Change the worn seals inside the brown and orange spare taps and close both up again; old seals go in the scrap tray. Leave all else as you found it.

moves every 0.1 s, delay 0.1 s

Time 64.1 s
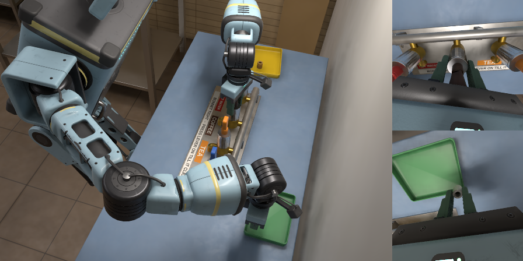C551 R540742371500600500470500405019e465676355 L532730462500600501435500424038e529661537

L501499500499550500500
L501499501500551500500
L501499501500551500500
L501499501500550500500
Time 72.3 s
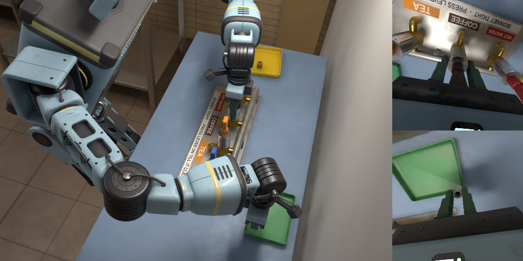C551 R540742371500600500470500405019e465676355 L532730462501600500527499596039e529667538

L499500501500506500500
L499500501500508500500
L500500501500510500500
L500500501500508500500
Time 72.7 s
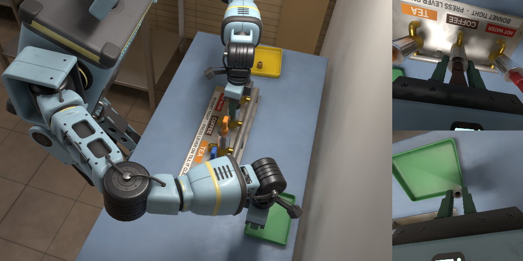C551 R540742371500600500470500405019e465676355 L532730462500600500535500594038e529667538

hold
hold
L500500501500506500500
L500500501500510500500
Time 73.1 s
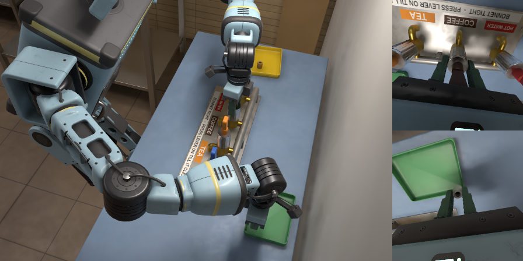C551 R540742371500600500470500405019e465676355 L532730462500600500541500591038e529667538

L500500501500512500500
L500500501500513500500
L500500501500513500500
L500500501500513500500
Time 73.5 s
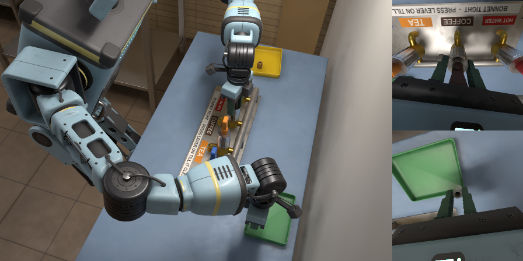C551 R540742371500600500470500405019e465676355 L532730462500600500555500584038e529667538

L500500500500496500500
hold
hold
hold
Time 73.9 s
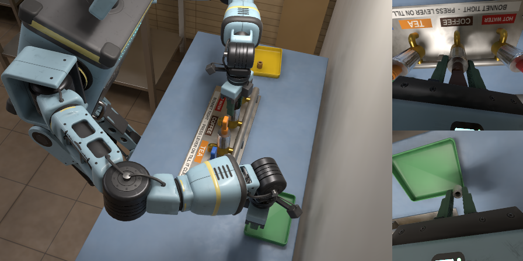C551 R540742371500600500470500405019e465676355 L532730462500600500555500583038e529668538

hold
L500500500500500500518
hold
hold
hold
